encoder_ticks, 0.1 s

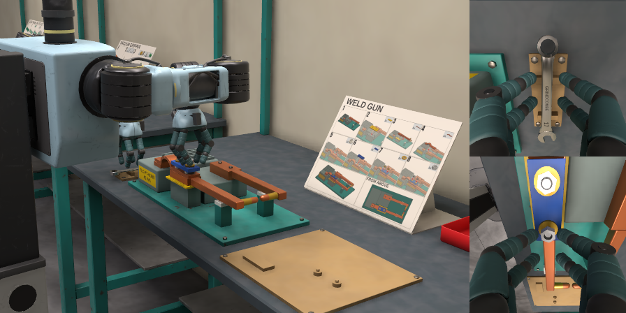R joints 88 -3 -95 75 -91 94 -95, 428 62 132, -3 -17 -99, 99 -12 -1, 22, tips 19 -19 131, 19 19 131, -19 19 131, -19 -19 131. L joints 97 73 -121 93 -89 65 103, 449 427 40, 0 0 -100, 11 99 0, 27, tips 19 22 131, 19 -22 131, -19 -22 131, -19 22 131. Torso joints 765. Base. Camera -527 -1288 611, 61 75 -27, 78 -63 1
3050,2014,966,2905,1011,3121,973,22,19,-19,131,19,19,131,-19,19,131,-19,-19,131,3149,2874,670,3104,1035,2792,3221,27,19,22,131,19,-22,131,-19,-22,131,-19,22,131,765,0,0,2048

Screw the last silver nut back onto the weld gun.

3071,2028,945,2955,963,3078,568,14,19,-15,131,19,14,131,-19,15,131,-19,-15,131,3149,2874,670,3104,1035,2792,3221,27,19,22,131,19,-22,131,-19,-22,131,-19,22,132,765,0,0,2048
